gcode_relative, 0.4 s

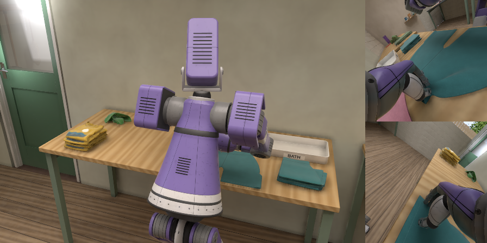R 279 163 17, 0 -5 -100, 5 100 -5, 40, tips 15 19 125, 21 74 125, 4 75 125, -13 76 121. L 532 73 16, -1 -3 -100, 27 96 -3, 2, tips 17 -41 122, 21 -57 125, 4 -58 125, -13 -54 122. Base. Camera -1021 -357 879, 85 34 -39, 37 -93 -1

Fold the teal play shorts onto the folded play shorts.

T1 G91 G1 X0.0 Y-3.2 Z-0.5 A0.0 B0.0 C0.0 S28.5
T1 M100 (thumb) 0.1 7.6 -0.1
T1 M100 (index) 0.0 -5.4 -0.1
T1 M100 (middle) 0.0 -5.2 -0.1
T1 M100 (ring) -0.2 -7.6 -0.1
T2 G91 G1 X0.0 Y0.0 Z0.0 A0.0 B0.0 C0.0 S0.0
